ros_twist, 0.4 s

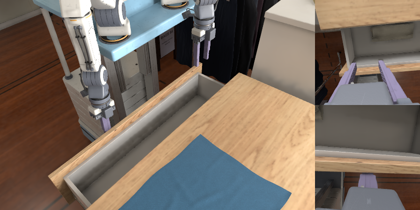R 497 -447 128, 10 -13 -99, 0 -99 13, 0. L 608 -43 283, 0 0 -100, 0 -100 0, 49. Camera 1068 -703 842, -53 48 -70, 72 69 -7

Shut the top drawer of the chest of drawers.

right_twist: {linear: {x: 0.139, y: 0.001, z: 0.001}, angular: {x: -0.09, y: -0.18, z: 0.02}}
right_gripper: {position: 0.000}
left_twist: {linear: {x: 0.000, y: 0.000, z: 0.000}, angular: {x: 0.00, y: 0.00, z: 0.00}}
left_gripper: {position: 0.049}
